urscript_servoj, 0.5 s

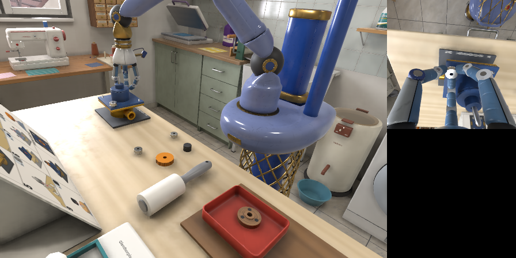R joints 46 36 -6 86 4 58 -118, 397 -396 97, 0 0 -100, 41 91 0, 19, tips 0 -18 146, 16 8 146, -14 8 145. Torso joints 559. Base. Camera 801 448 410, -60 -64 -48, -75 65 6
servoj([0.7980, 0.6328, -0.0984, 1.5018, 0.0673, 1.0127, -2.0568])
rq_move(221)
set_thumb([0.000, -0.018, 0.146])
set_index([0.016, 0.008, 0.146])
set_middle([-0.014, 0.008, 0.145])
set_torso([0.559])
set_base([0.000, 0.000, 0.0000])

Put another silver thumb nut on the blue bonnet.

servoj([0.7982, 0.6386, -0.0975, 1.5055, 0.0676, 1.0023, -2.0566])
rq_move(248)
set_thumb([0.001, -0.007, 0.141])
set_index([0.002, -0.002, 0.138])
set_middle([-0.003, 0.002, 0.139])
